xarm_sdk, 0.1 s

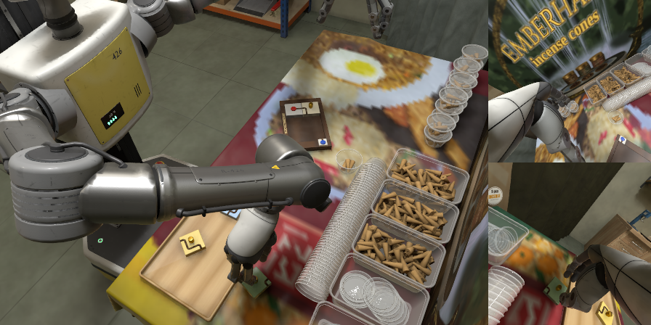R 617 -229 72, 0 0 -100, -22 -98 1, 30, tips 15 28 134, 26 73 136, 6 74 135, -11 43 71. L 625 230 325, 0 0 -100, -100 0 0, 104, tips 9 10 133, 25 -112 135, 7 -113 135, -11 -113 131. Camera 772 -470 754, -33 53 -78, 89 45 -8
right.set_servo_cartesian([616.7, -228.7, 72.4, 179.7, 0.2, -12.6])
right.set_gripper_position(242)
right.move_thumb(14.8, 27.9, 134.4)
right.move_index(25.5, 73.5, 135.7)
right.move_middle(6.5, 74.0, 135.2)
right.move_ring(-10.5, 43.3, 71.5)
left.set_servo_cartesian([624.7, 230.4, 324.5, 179.9, 0.0, -90.0])
left.set_gripper_position(850)
left.move_thumb(8.8, 9.9, 133.1)
left.move_index(24.9, -112.5, 134.8)
left.move_middle(6.5, -112.6, 135.3)
left.move_ring(-11.3, -113.2, 131.3)

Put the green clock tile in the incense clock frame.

right.set_servo_cartesian([617.3, -236.2, 67.6, 179.7, 0.2, -14.8])
right.set_gripper_position(238)
right.move_thumb(15.1, 27.9, 134.4)
right.move_middle(6.5, 73.7, 136.0)
right.move_ring(-10.6, 43.3, 71.6)
left.set_servo_cartesian([624.9, 230.2, 324.4, 179.9, 0.0, -90.0])
